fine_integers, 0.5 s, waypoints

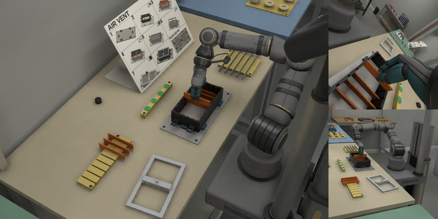R 350 -90 945, 2 4 -100, -8 100 4, 0, tips 13 34 105, 20 46 105, 5 45 106. Base. Camera -81 847 1922, 37 -60 -71, -86 -51 -2
34982,-9014,94485,-1181,31141,600,0,1269,3375,10492,2010,4644,10522,502,4522,10583,0,0,0

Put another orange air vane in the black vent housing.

34982,-9014,93085,-1175,31141,601,16,1362,3983,10342,1950,4374,10430,479,4171,10422,24,-30,0
